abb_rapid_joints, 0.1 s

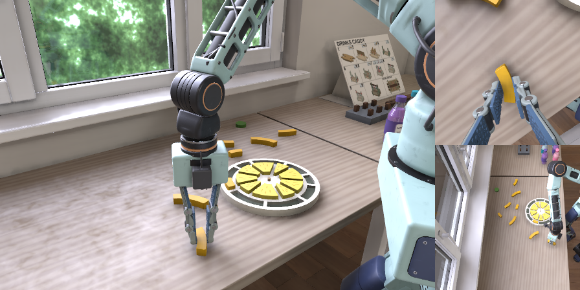R joints -135 -58 -126 127 -80 44 130, 401 14 35, 0 0 -100, -89 -46 0, 20. Torso joints 354. Base. Camera 192 501 466, 31 -85 -42, -94 -34 0
MoveAbsJ [-135.2,-58.2,-126.0,126.9,-80.0,44.2,129.7], vmax, fine, tool0;
g_MoveTo 19.5;
Set_torso [353.8];
Set_base [0.0,0.0,0.0];

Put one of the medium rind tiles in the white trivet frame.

MoveAbsJ [-134.3,-57.2,-124.7,127.2,-78.5,44.7,128.6], vmax, fine, tool0;
g_MoveTo 13.3;
